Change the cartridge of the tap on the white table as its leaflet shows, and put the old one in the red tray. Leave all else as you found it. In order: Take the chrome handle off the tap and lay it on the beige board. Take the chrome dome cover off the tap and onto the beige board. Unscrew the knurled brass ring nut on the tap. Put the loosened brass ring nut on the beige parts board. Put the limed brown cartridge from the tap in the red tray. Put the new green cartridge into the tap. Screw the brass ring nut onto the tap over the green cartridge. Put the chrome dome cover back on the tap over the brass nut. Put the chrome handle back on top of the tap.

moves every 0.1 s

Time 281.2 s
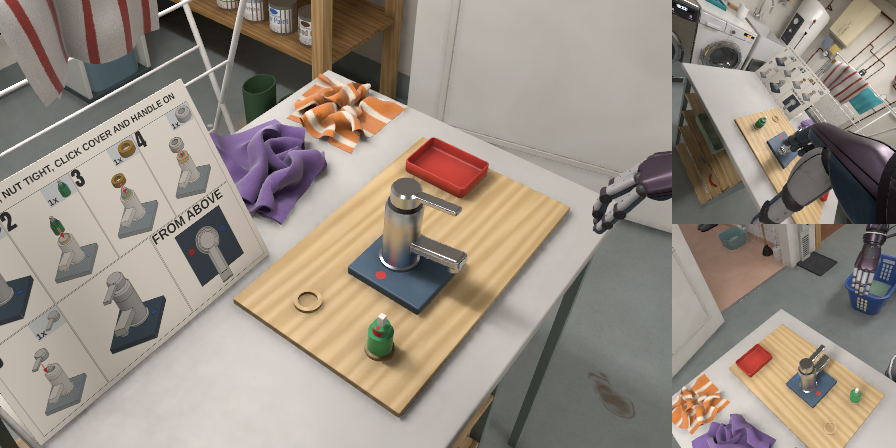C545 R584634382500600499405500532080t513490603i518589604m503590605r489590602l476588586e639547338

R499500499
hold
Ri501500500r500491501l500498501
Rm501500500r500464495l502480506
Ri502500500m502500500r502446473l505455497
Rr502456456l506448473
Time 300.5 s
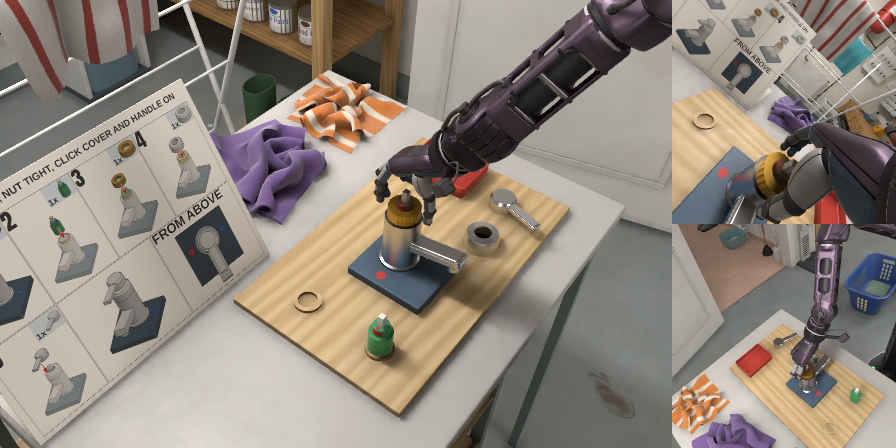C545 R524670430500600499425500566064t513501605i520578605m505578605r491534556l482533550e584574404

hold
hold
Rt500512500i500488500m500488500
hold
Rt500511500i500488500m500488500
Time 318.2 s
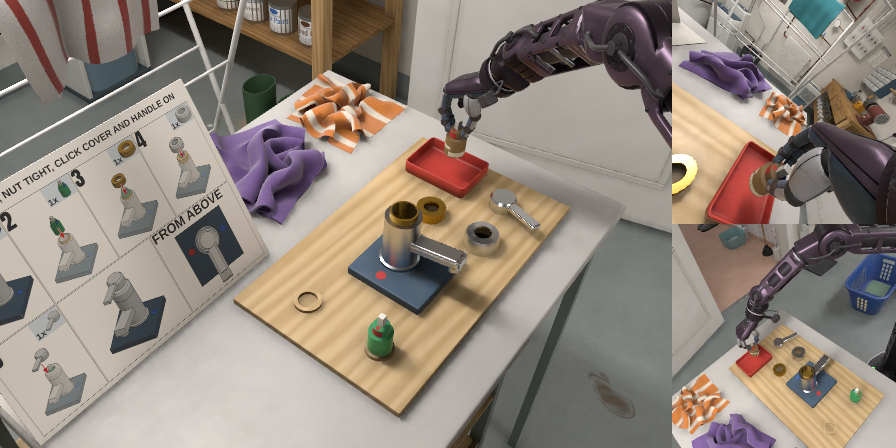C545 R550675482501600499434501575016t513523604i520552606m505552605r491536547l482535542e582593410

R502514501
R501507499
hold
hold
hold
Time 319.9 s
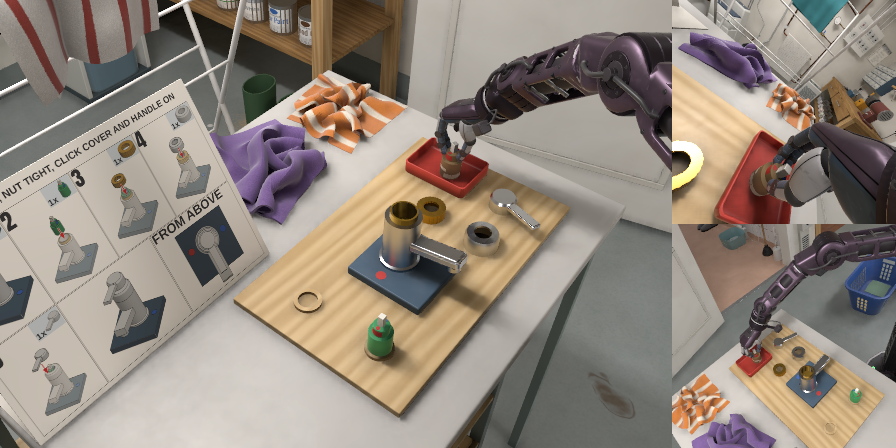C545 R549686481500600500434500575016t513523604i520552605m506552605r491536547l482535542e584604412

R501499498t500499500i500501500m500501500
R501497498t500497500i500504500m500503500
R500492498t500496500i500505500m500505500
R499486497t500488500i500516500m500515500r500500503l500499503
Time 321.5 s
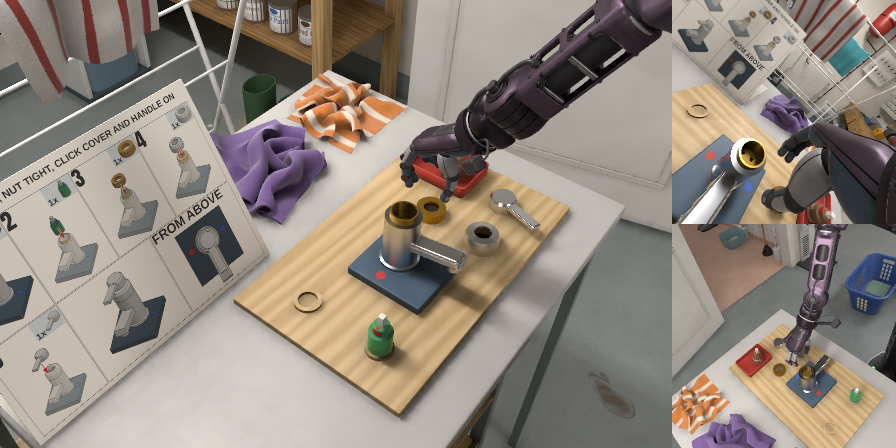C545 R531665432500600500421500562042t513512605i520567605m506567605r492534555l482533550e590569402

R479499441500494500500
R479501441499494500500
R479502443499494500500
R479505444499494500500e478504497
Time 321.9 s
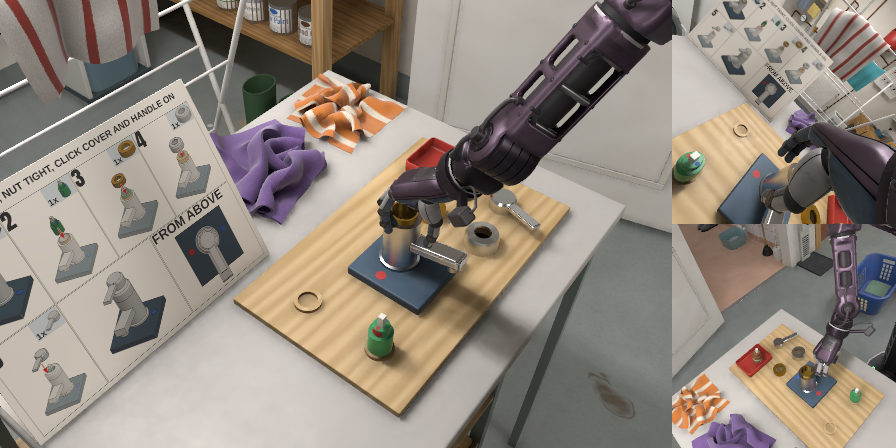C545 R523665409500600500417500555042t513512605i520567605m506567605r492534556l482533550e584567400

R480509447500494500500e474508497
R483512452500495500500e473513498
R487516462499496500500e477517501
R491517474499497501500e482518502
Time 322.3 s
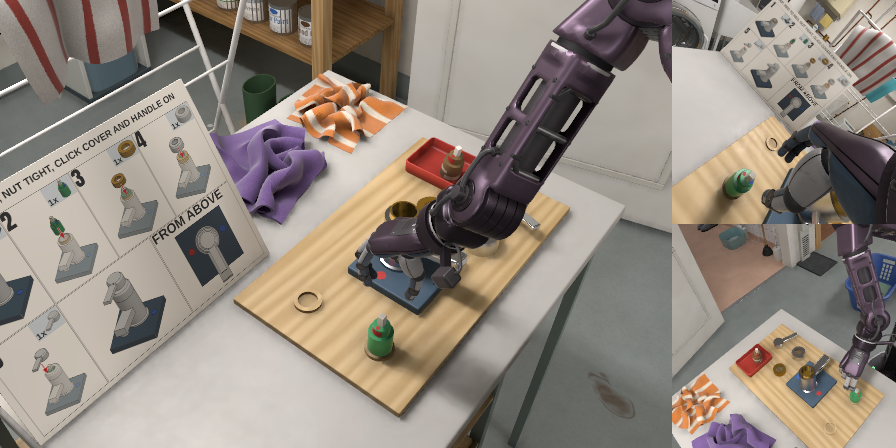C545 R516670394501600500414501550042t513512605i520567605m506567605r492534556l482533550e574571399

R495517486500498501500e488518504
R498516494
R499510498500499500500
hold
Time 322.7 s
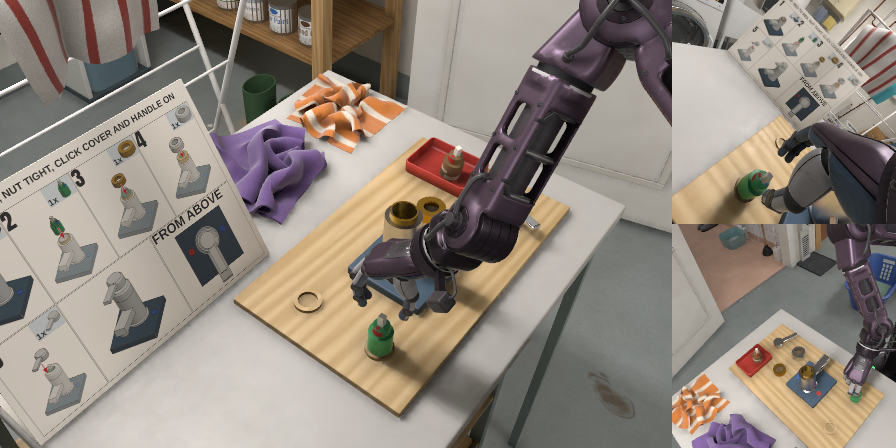C545 R515676390500600500413500549042t513512605i520567605m506567605r492534556l482533550e569577400

hold
hold
R501505499
R501511499
R501518499
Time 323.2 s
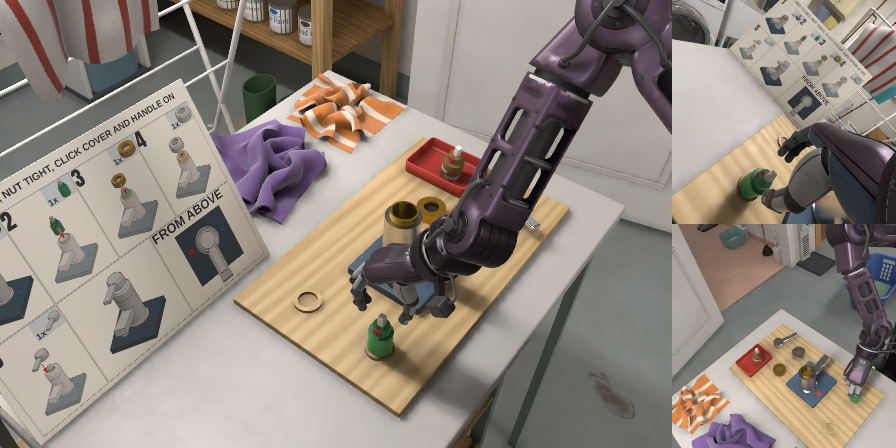C545 R515679390500600500412500548042t513512605i520567605m506567605r492534556l482533550e569579401

R500521499
R500519500
R501515499
R501508499
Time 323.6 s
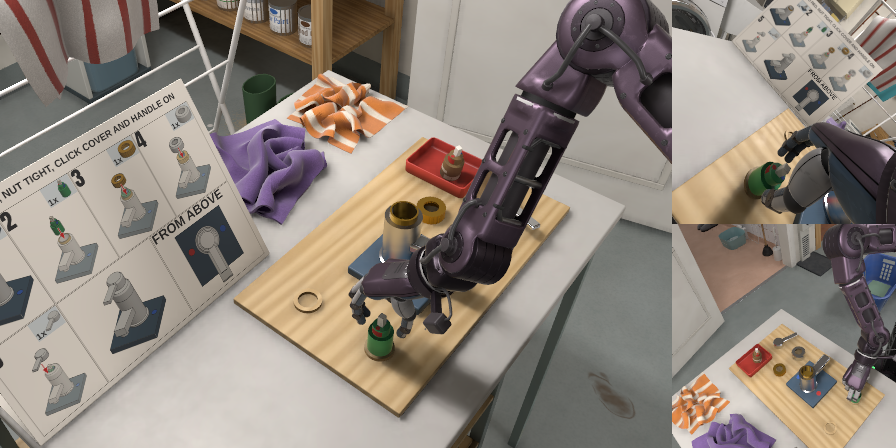C545 R515686390500600500413500548042t513512605i520567605m506567605r492534556l482533550e567586403

hold
hold
hold
Rt500505500i500495500m500495500
hold
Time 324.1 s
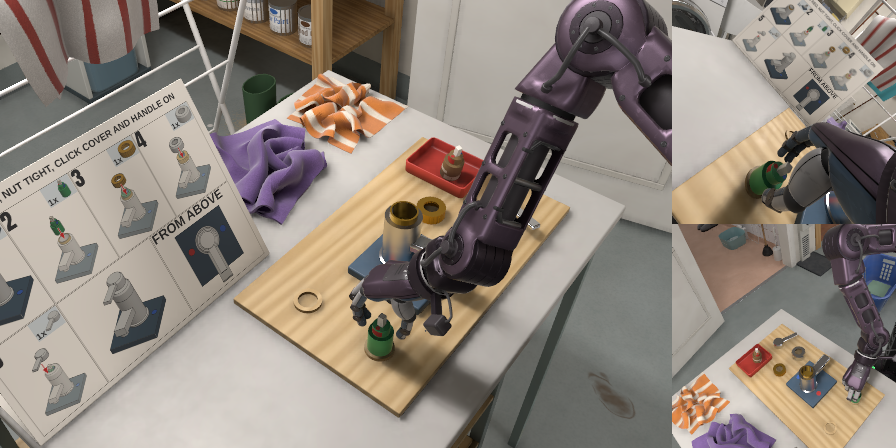C545 R515686390500600500412500548038t513514605i520565606m506565605r492534556l482533550e567587403

Rt500505500i500495500m500495500
Rt500504500i500495500m500495500
Rt500504500i500495500m500495500
Rt500504500i500495500m500495500
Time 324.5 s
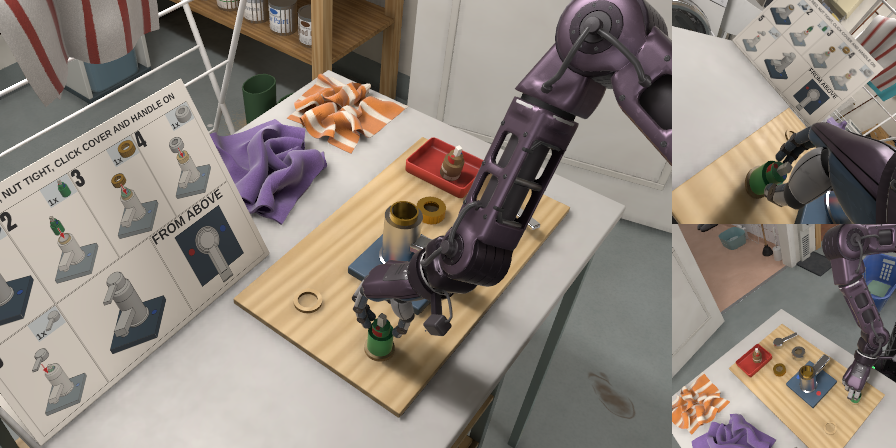C545 R515686390500600500413500548027t513519605i520559606m506559605r492534556l482533550e567587403

Rt500504500i500494500m500495500
Rt500505500i500494500m500495500
Rt500505500i500494500m500495500
Rt499500500m500495500
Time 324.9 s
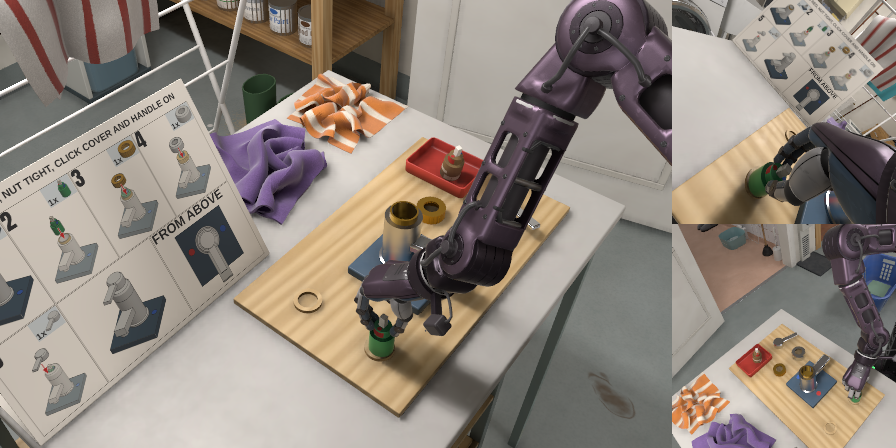C545 R515686390500600500413500548019t513522605i520553606m506554606r492534556l482533550e567587403

R500496499t500505499i500497499m500498499
R500490499t501512497i499495498m499496498r500500498l500500498
R501481503t502520493i499493497m499494496e508482498
R503473509i499492497m499493496r500500497l501500498e514474497
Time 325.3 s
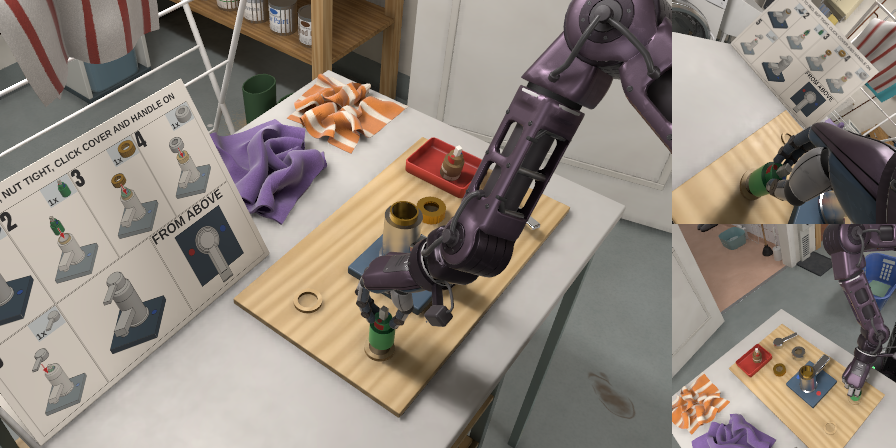C545 R515682391500600500412500548016t513524604i520553605m505553605r492534554l482533548e568584403

R505465518t501519494i499490497m500491496l501500498e521468496
R507461526t501517495i498489497r500500498e527464494
R508460534500500500500r500500498l500500498e527463490
R510461539r500500498l500500498e524464486
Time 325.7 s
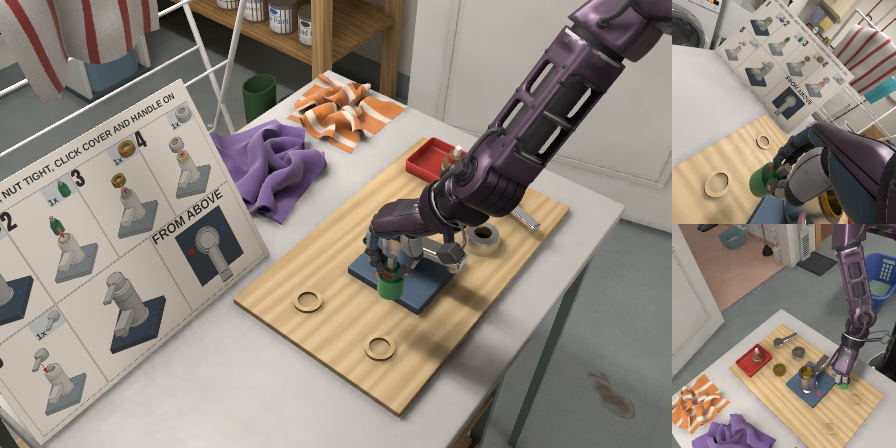C545 R518667402500600499412500548016t513524604i520552606m505553605r492534551l482533546e578571400

R510462542
R510464544r500500498l500501498
R509468542
R508474539
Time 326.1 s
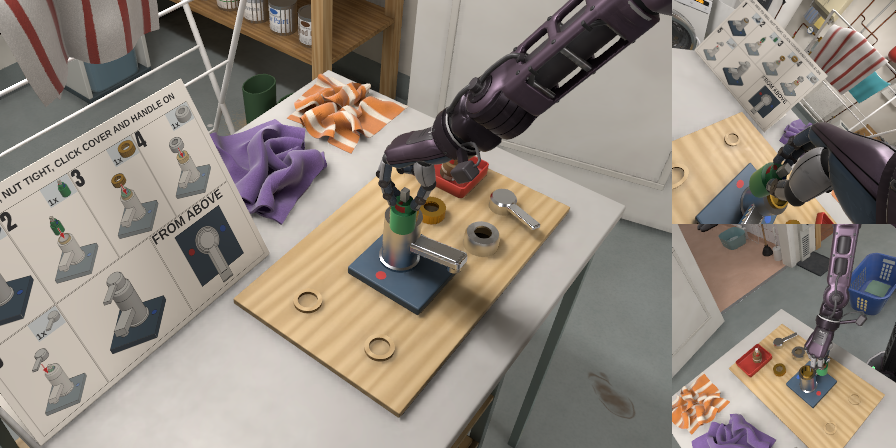C545 R522654420500600499412500548016t513523604i520552606m505553605r492534549l482534544e584559394

R507482533t502519494m500492497r500501498l500501499
R505490525
R504499517
R502508509
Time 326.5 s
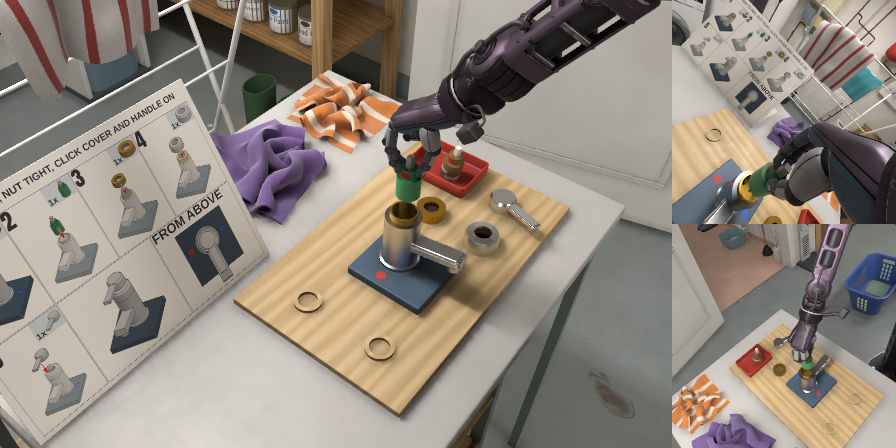C545 R524651429500600499412500548016t513524604i520552606m506553605r492535548l482535543e583557392

R501514503
R500515500r500501499
R500511499
R500505498
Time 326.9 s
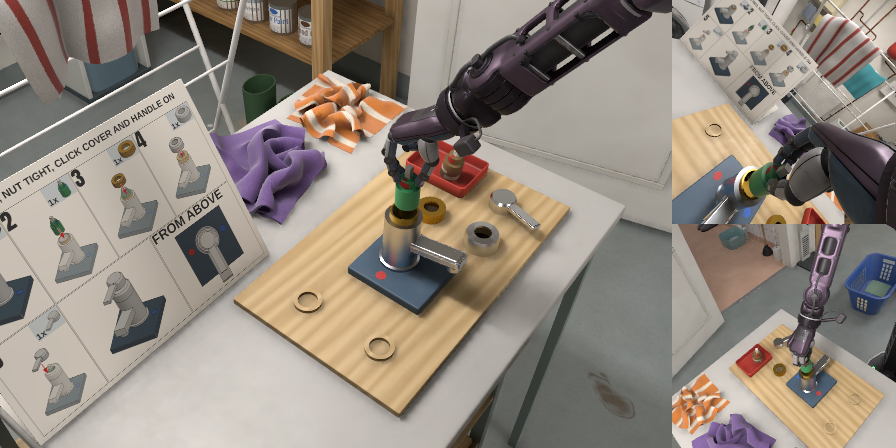C545 R524656430500600499412500548016t513524604i520552606m506553605r492535547l482535543e584562396

hold
hold
hold
R500504499500498501500
R499508498499496502500
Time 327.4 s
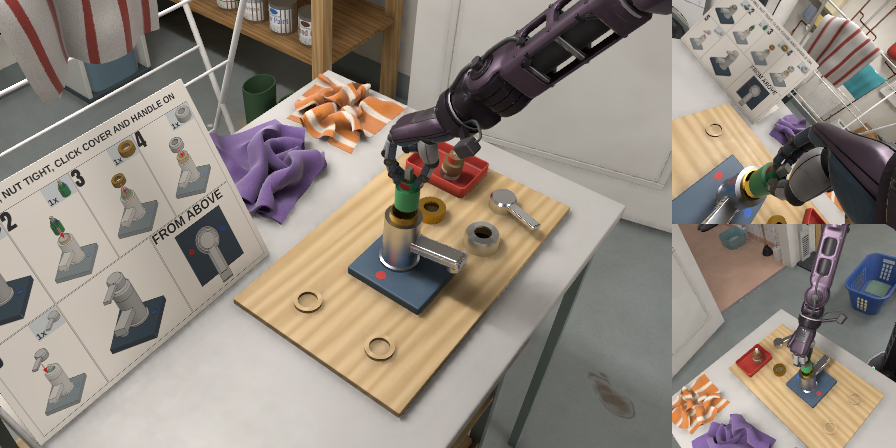C545 R524656430500600500412500548016t513524604i520552606m506553605r492536547l482535543e584563397

R500512499
R500514499
R500515499
R500515498
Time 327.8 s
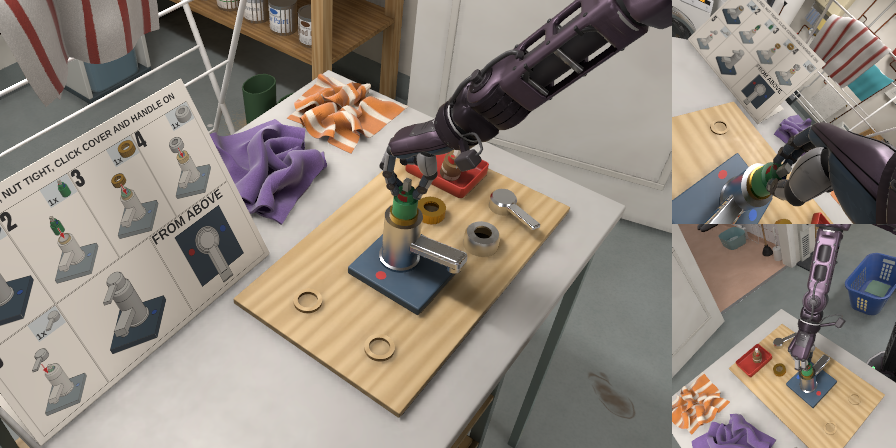C545 R524662430499600498411499545016t513524604i520552606m506553605r492536547l482535543e586568401

R500514499
R500512499
R500507499
hold
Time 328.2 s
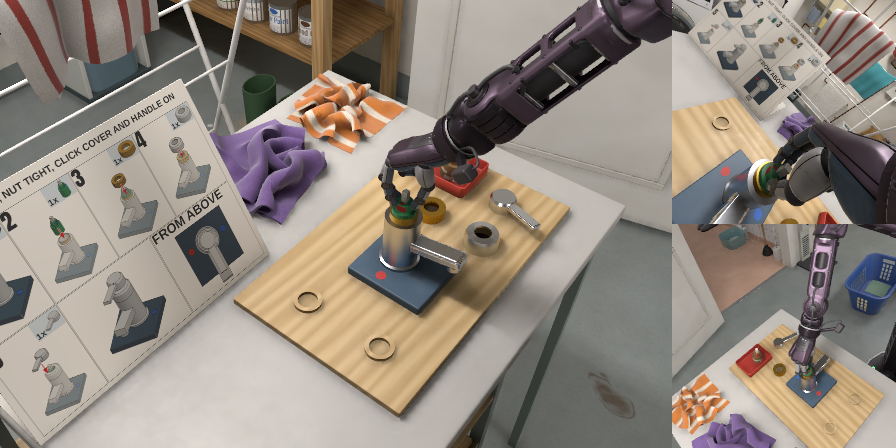C545 R523667430498600499411499545016t513524604i520552606m506553605r492536547l482535543e587572404

hold
Rt501509498i499495499m500496499
Rt500499500i500499500m500499500
R500499499t500498500i500502500m500502500
R500498499t500496500i500504500m500504500
R500494499t500491500i500513500m500511500r500500501l500500501
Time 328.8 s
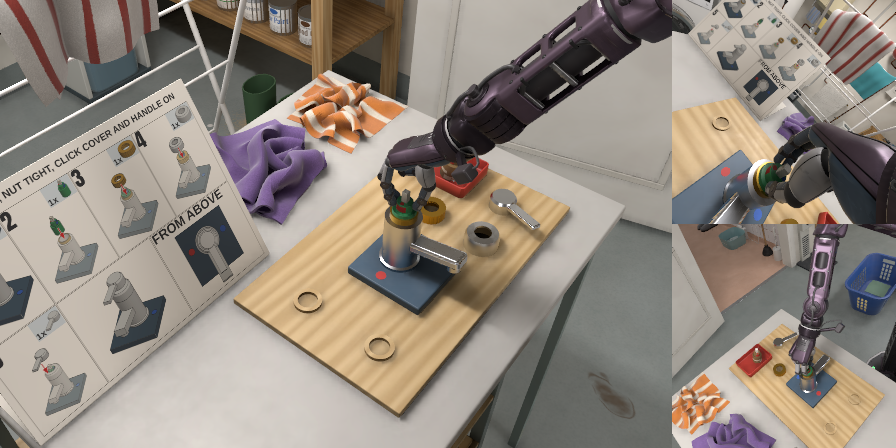C545 R523666430498600498411499545023t513520605i520555606m506556605r492536547l482535543e587572404

R501490499t500478499i499522499m500522500r500497503l500499503
R503490504500499500500t500481500i500521499m500520500r500499505
R506494510500498500500t500488500i500513499r500499503l500499505
R510502519500497500500r500500502
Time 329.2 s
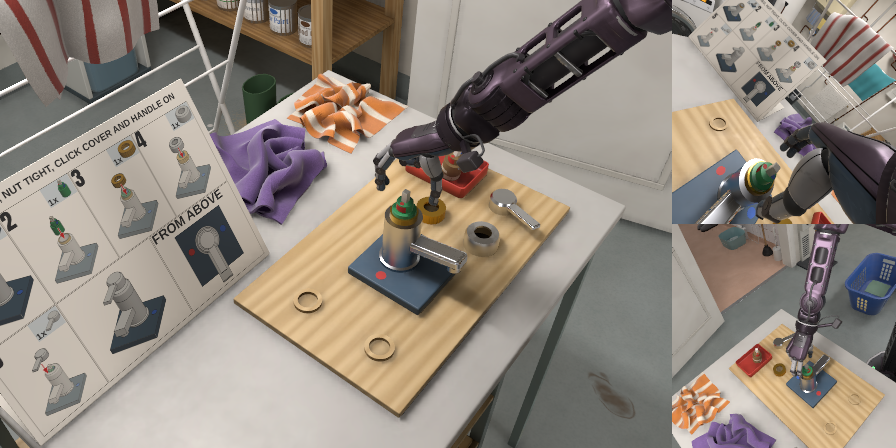C545 R525664432498600498410499544063t513501605i520577605m506577605r492534551l482533547e587570402

R514509526501497499500r500500502l501499503
R518517533501496499500l500500501
R520524538501496499500r500500502l500500501
R520531539500495500500l500500501
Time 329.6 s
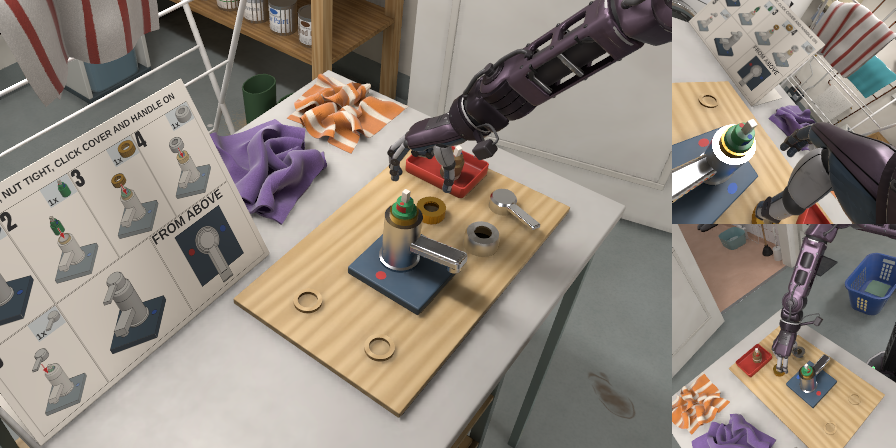C545 R532671446500600499408500539064t513501605i520578605m506577605r492534553l482533549e590577407

R519535537501495500500r500500502
R516536530501496500500
R513533521501497499500
R508526511501498500500
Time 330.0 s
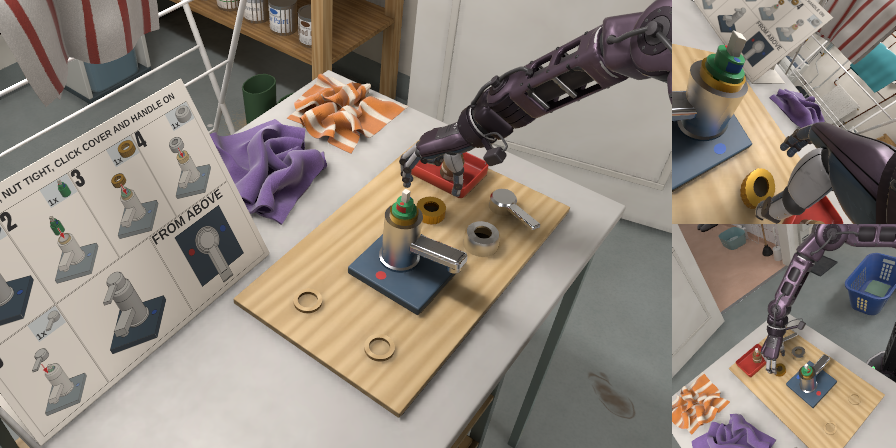C545 R538685457500600499406501533064t513501605i520578605m506577605r492534555l482533550e591593412

R504519503501499500500
R501509499
hold
hold
hold
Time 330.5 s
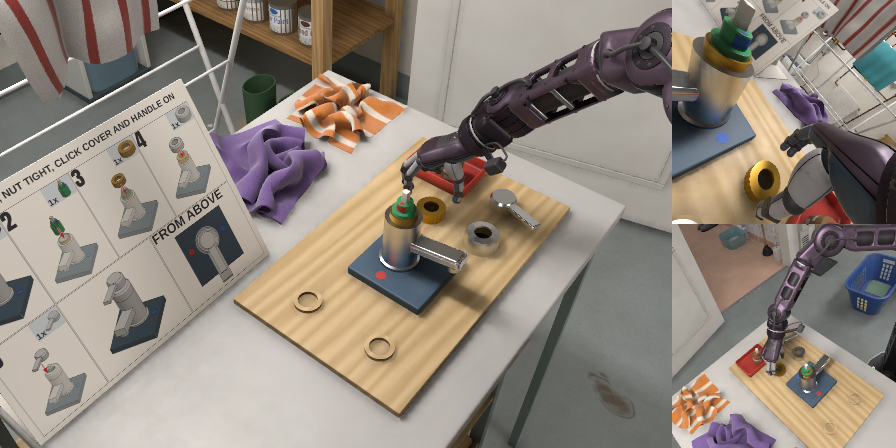C545 R538689458500600500406500533064t513501605i520578605m506577605r492534555l482533550e591599413

hold
R501504498
R501509497
R501514497
R501515498
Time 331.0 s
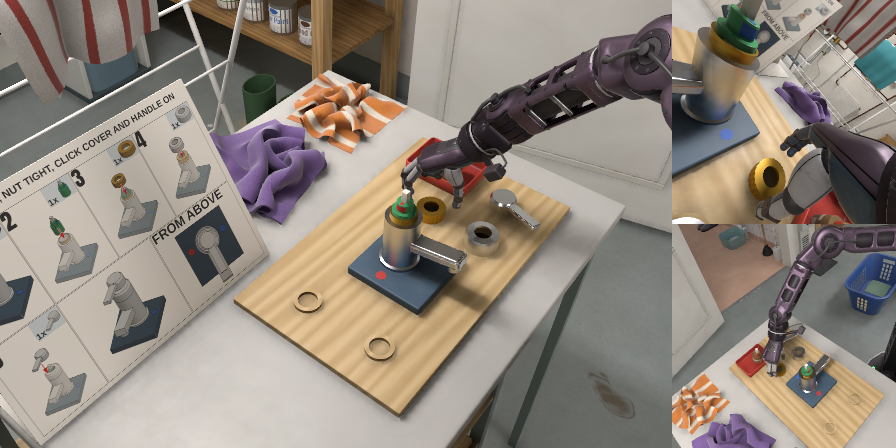C545 R539692457500600500406500533064t513501605i520578605m506577605r492534555l482533550e592601413

R501514498
R501510498
R500505498
hold
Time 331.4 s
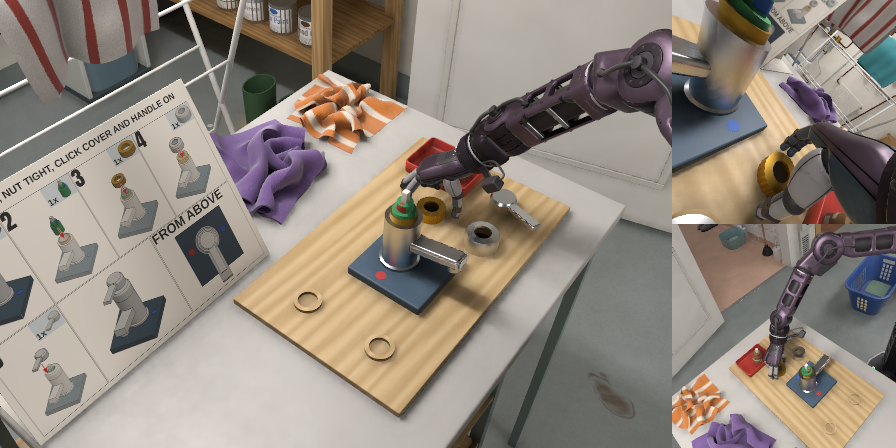C545 R539697457500600500406500533064t513501605i520578605m506577605r492534555l482533550e591605414

hold
hold
Rt500510500i500487500m500488500
Rt500511500
Ri500488500m500488500
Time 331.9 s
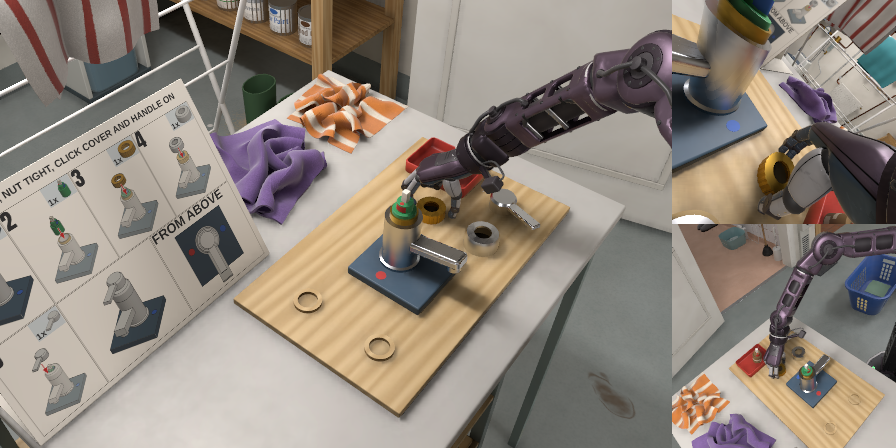C545 R539697457500600500406500533054t513505605i520571605m506572606r492534555l482533550e591606414

Rt500509500i500493500m500490500
Rt500500499i500499500m500499500
Rt500506500i499498500m500498499r500500499l500500499
Rt500512499i499496499m500496498r500500497l501500498
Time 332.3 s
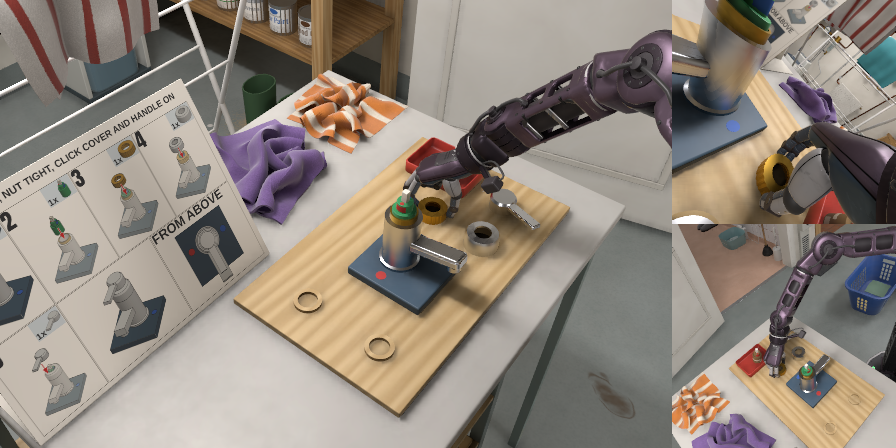C545 R539697457500600500406500533044t513508605i520565606m506566606r492534555l482533550e591606414

Rt501514499i499494499
R500495499500499500500t501515498i500492499m499492498l501500498
R500489498r500500498l501500498
R498479496500496500500r500500498
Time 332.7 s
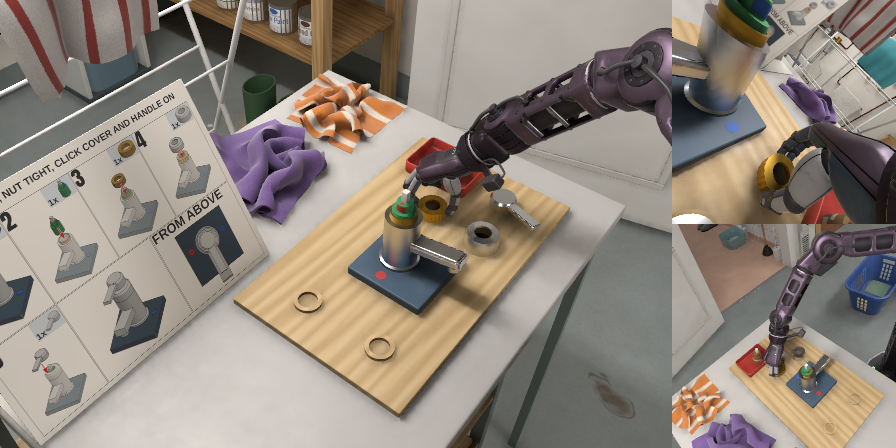C545 R539696457500600500405500532042t513510605i520565605m505566605r492534552l483533548e591604414

R496469492500491500500i499492499r500500498l500500498
R493459486500486500500
R491452480500482500500r499500498l500500498e502466495
R489449476500480500500
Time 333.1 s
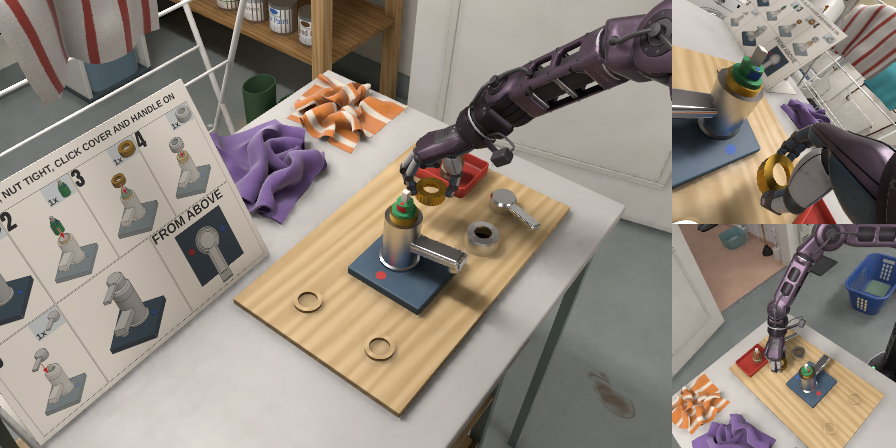C545 R536681453500600500401500516042t513510605i520565605m505565605r492534550l482533546e592593412

R487449473500480499500
R485449470500479499500r500501499l500501499
R484451468500479499500
R485455468499480500500
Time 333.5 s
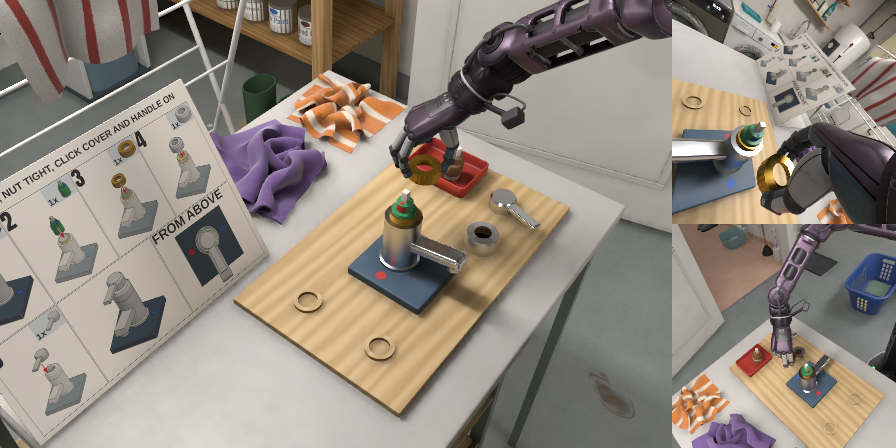C545 R531664444500600500400500492042t513510605i520565605m505565605r492534549l482534544e591578407

R486463470499483500500
R487473473499486500500m501493499r500501499l500501499
R489484478500490500500
R492495483500492500500
